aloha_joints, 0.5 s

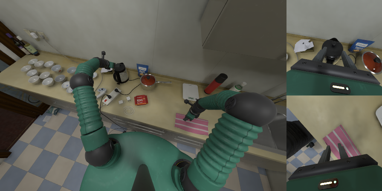R joints 10 36 0 119 0 25 -75, 435 -260 142, 0 0 -100, 91 -42 0, 30. L joints 37 61 13 59 36 27 -66, 751 470 263, 72 -6 -69, -9 -100 0, 59. Torso joints 826. Base. Camera 104 19 912, 50 13 -86, 25 -97 0
[0.640, 1.056, 0.234, 1.031, 0.620, 0.479, -1.156, 0.54, 0.172, 0.629, 0.001, 2.078, 0.001, 0.428, -1.314, 0.27, 0.826, 0.000, 0.000, 0.000]

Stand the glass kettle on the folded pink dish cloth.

[0.664, 0.977, 0.167, 1.265, 0.587, 0.461, -1.172, 0.54, 0.171, 0.630, 0.000, 2.076, 0.001, 0.430, -1.314, 0.27, 0.826, 0.000, 0.000, 0.000]
